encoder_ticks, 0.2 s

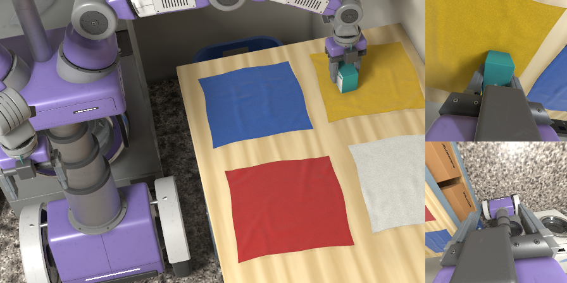R joints -26 41 -1 83 -19 66 35, 484 3 1109, 0 0 -100, 0 -100 0, 94. L joints 79 57 0 38 -3 66 -75, 141 770 909, 0 0 -100, 6 -100 0, 49. Torso joints 304. Camera 1455 299 2232, -66 5 -75, 18 98 -10
1748,2515,2034,2998,1832,2794,2444,94,2947,2696,2043,2478,2009,2794,1193,49,304

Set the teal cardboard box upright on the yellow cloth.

1748,2516,2034,2997,1832,2794,2444,94,2947,2696,2043,2479,2009,2792,1194,77,304
